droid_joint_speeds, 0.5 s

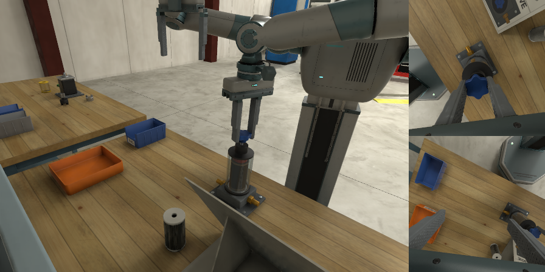R joints 132 80 -100 117 -69 114 -139, 406 -485 418, 0 0 -100, 0 100 0, 128. L joints 104 -15 -103 79 -73 77 142, 501 -234 228, 0 0 -100, 79 -62 0, 40. Torso joints 709. Base. Camera 1091 -75 536, -80 -38 -46, -44 90 2

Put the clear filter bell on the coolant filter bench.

[-0.14, -0.13, -0.03, 0.14, -0.02, -0.23, 0.22, 0.20, 0.04, 0.13, 0.03, 0.07, 0.03, 0.03, -0.06, 0.76, 0.000, 0.000, 0.000, 0.000]
